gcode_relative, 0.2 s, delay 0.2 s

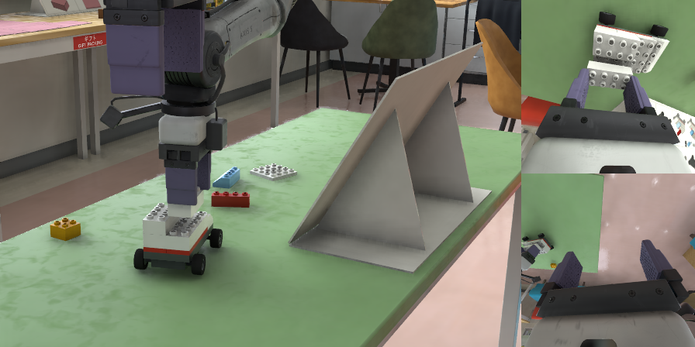R 401 -382 1044, 0 0 -100, 0 -100 0, 94. L 310 3 817, 0 0 -100, -1 100 0, 57. Base. Camera 602 -986 1151, -19 94 -29, 98 20 2

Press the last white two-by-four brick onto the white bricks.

T2 G91 G1 X-0.4 Y0.5 Z-6.4 A0.0 B0.0 C0.0 S46.5
